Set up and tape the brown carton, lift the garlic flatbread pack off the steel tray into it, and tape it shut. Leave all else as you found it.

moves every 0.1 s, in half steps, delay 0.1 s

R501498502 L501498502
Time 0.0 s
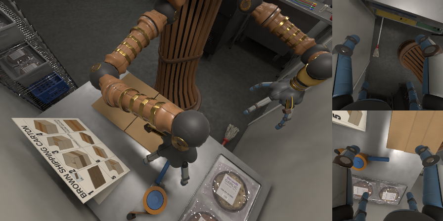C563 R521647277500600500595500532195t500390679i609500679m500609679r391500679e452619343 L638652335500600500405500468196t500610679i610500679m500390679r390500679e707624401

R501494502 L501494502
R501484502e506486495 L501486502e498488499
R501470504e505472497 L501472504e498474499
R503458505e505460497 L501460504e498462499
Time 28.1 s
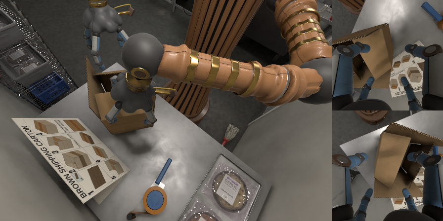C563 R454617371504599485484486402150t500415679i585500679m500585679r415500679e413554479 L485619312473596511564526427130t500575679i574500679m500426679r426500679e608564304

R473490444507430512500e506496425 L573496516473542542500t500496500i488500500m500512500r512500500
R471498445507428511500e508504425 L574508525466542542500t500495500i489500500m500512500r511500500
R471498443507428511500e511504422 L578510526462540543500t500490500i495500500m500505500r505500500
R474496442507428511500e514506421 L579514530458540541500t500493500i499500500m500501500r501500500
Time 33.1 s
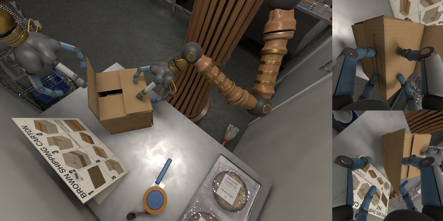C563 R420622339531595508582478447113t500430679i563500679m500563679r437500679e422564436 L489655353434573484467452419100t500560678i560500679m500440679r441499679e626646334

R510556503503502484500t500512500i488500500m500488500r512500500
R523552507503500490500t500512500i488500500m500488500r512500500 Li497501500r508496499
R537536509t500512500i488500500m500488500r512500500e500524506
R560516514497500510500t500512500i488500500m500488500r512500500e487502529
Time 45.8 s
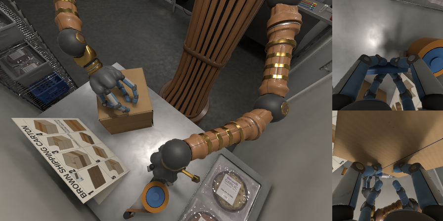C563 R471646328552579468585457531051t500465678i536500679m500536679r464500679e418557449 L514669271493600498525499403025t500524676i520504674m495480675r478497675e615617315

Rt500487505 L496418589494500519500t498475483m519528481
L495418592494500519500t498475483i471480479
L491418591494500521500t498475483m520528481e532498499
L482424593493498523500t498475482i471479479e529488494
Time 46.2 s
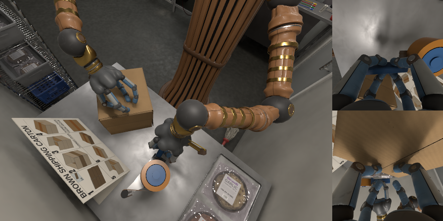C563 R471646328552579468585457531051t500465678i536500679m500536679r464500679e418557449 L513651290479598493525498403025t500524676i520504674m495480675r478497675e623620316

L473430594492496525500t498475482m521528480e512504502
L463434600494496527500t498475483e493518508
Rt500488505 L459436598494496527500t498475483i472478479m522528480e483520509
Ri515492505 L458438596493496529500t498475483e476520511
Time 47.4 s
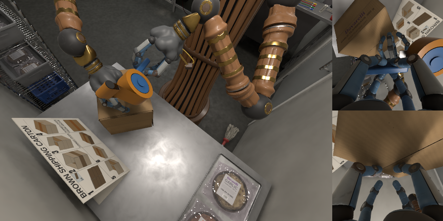C563 R471646328552579468585457531050t500466678i536500679m500536679r464500679e418557448 L485608354428564474538506408025t500524676i520504674m495479675r478497675e598626322

L459444594495496530500t497475483
L457450593497496530500t497475483
L455462591501494530500t497475483e421518547
L454484595509492532500t497475483e429542568
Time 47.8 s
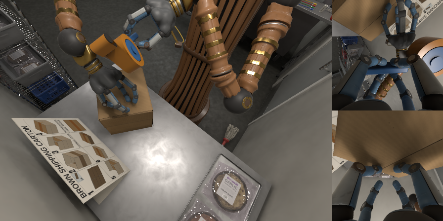C563 R471646328552579468585457531050t500466678i536500679m500536679r464500679e418557448 L474596375416546471539514409025t500524676i520503675m495479675r478497675e579626330

L452506600517488532500t497475483
Rt500487504 L455530599527486534500t497475483
L456548597534484533500t497475483
L458558596536486532500t497475483
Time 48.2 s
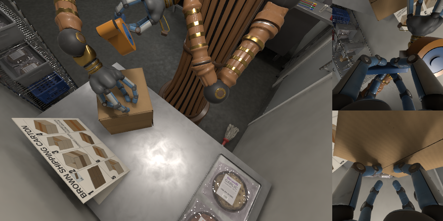C563 R471646328552579468585457531050t500466678i536500679m500536679r464500679e418557448 L463598397410531469542540419025t500524676i520503675m495479675r478497675e568641351

L458560596539488531500t497475483e500572594
L456560595539490531500t497475483e503562591
L454560597539490531500t497475483e506554590
L456564595539492531500t497475483e505544585
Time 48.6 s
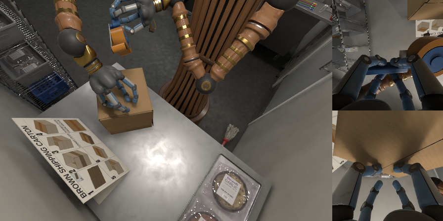C563 R471646328552579468585457531050t500465678i536500679m500536679r464500679e418557448 L452611419408520467536572441025t500524676i520503675m495479675r478497675e567655373

L457562591539494531500t497475483e506536577
L463554579534496527500t497475483e502524563
L472544565527498521500t497475482r530523477e498514547
L480538546518500516500t497475482e498510533
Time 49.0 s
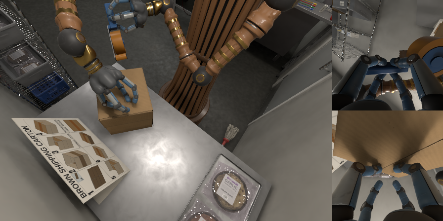C563 R471646328552579468585457531051t500465678i536500679m500536679r464500679e418557448 L443623438406509466521592467025t500524676i520503675m495479675r478497675e567661388

L484538533511500512500t497475482e502508521
Rt500488505 L490540514505500506500t497475483e508508509
L497544497498500501500t497475483e517510499
L502546486490500499500t497475483
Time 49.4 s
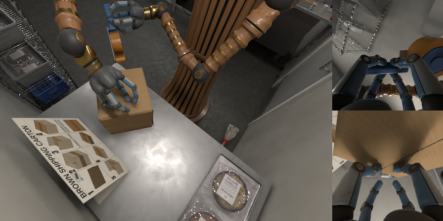C563 R471646328552579468585457531050t500466678i536500679m500536679r464500679e418557448 L440632444406505467514596475025t500524675i520503675m495479675r478497675e569664392

Ri515490504 L505546483489500496500t497475482
Rt500488504i515490503 L506528487t497475482
L504508495494502498500t497475483
Lt496474483i473478481
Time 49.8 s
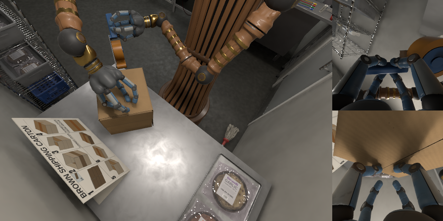C563 R471646328552579467585457531050t500466678i536500679m500536679r464500679e418557448 L440640442406504466514595471025t500524675i520503675m495479675r478497675e574666391

Lt496475483
L502498501t496474483r531522477
Lt496474483
Rt500487505 L502498499t496474483
Ri515490504 L505498497t496475483
Lt496475483
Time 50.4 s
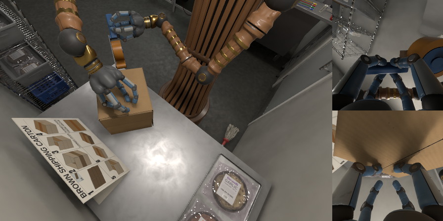C563 R471646328552579467585457531050t500466678i536500678m500536679r464500679e418557448 L440640442406504467515594470025t500524675i520503675m495479675r478497675e574666391

Lt496475483
Lt496475483
Lt496475483
Ri515489505 L502500492496500499500t496475483
L505506478493506502500t496475483
L506506468491508501500t496475483
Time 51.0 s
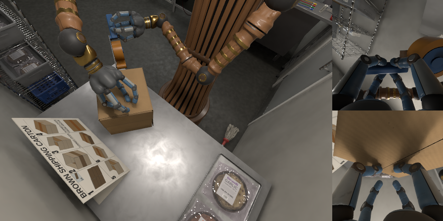C563 R471646328552579467585457531050t500466678i536500679m500536679r464500679e418557448 L440640441405504468514594469025t500524675i520503675m495479675r478497675e577667389

L507502471491506501500t496475483m524530478
Rt500487504i515490504 L506496481492502500500t496475483
L505492485492500498500t496475483
L504488480t496475483e499494483
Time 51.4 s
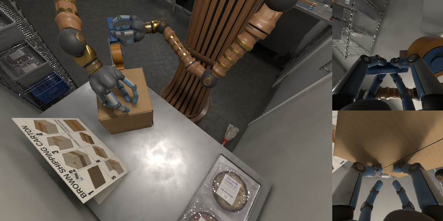C563 R471646328552579468585457531051t500465678i536500679m500536679r464500679e418557448 L441641436404502471512592464025t500524675i520502675m494479675r478497675e581668386

L505484478492498498500t496475483e496494484
Rt500488504 L504478480t496475483m527531477r532522476e491492487
L502472486492498500500t496475483i476481482e485490487
L502464492496500501500t496476484i477482483m530532476r534521475e482488490
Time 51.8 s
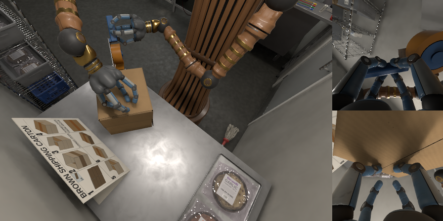C563 R471646328552579467585457531051t500465678i536499679m500536679r464500679e418557448 L442637434404502471513592462025t500523674i516499674m488478675r475499676e580667384

L502454494508500502500t496476484i479483484e480490496
L503446490519500506500t496476484r535520474e481492500
L505438485531500509500t496476484e487494502
L508428473541500510500t496476484e491496503
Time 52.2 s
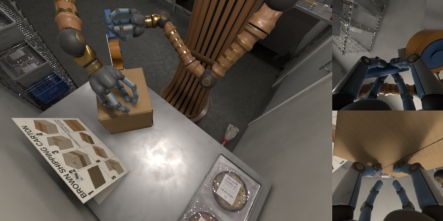C563 R471646328552579468585457531051t500465678i536500679m500536679r464500679e418557448 L442627432404502471510596474025t500523675i516499674m488479675r475499676e577666384

Rt500489505 L515416459546500512500t496476484e492496498
L520410443548500515500t496476485i479483485r536520474e495494490
Ri514491505 L521408431548500515500t496477485e496492486
Rt500488504i514491504 L522420423548500515500t496477484e503496484
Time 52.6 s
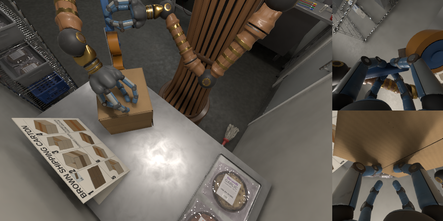C563 R471646328552579467585457531050t500466678i536500679m500536679r464500679e418557448 L445609422404504472500599511025t500523675i517500674m489479675r475499676e576665383

Rt500488504 L527440412548500515500t496476484i478482484e519504487
L528454402550500515500t496476485e531510489
L529458398550500515500t496476485e531510487
L523468417538500512500t496476485r535520474e522506488
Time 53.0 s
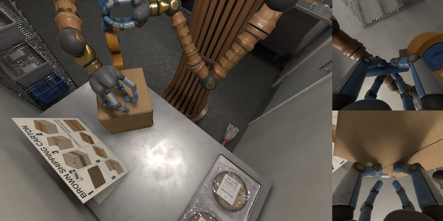C563 R471646328552579468585457531050t500466678i536500679m500536679r464500679e418557448 L450596402404504474491587549025t500524675i518501675m491479675r476498676e582667380

L513484458519498506500t496476485e508500494
Lt496476485i476480483m527530477
Lt496476484i475479482
Lt496476484
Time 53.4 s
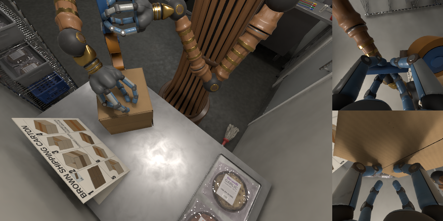C563 R471646328552579468585457531050t500466678i536500679m500536679r464500679e418557448 L452593393404504474487579560025t500524675i519502675m494479675r478498676e583667380

Lt496476484
L502500499t496476485
L500510506494502498500t496476485
L499520516488502498500t496476484
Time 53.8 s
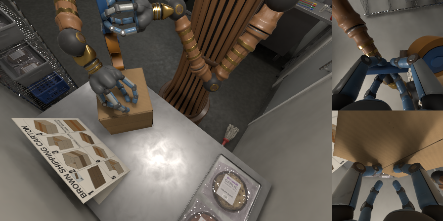C563 R471646328552579468585457531050t500466678i536500679m500536679r464500679e418557448 L452595394403504474488581558025t500524675i519502675m494479675r478498676e584667380

L500520515490502499500t496476484
L500514506t496476485
L504508495502500501500t496476485
L505504485508500502500t496476485i474479481r532522475
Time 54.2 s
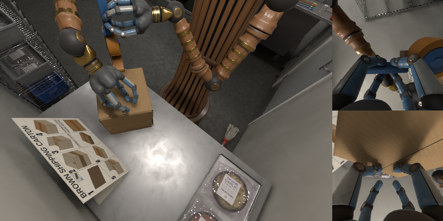C563 R471646328552579468585457531050t500466678i536500679m500536679r464500679e418557448 L452598396403503475489583555025t500524675i521503676m496479675r478497675e587669383

L506500475511500504500t496477484i473478480
R502520501 L508498467511500504500t496476485i472477480m523530478
R499508502501498498500 L511500466510500501500t496476485r531523476
R494494505501494498500e499506504 L511500466508500500500t496477485
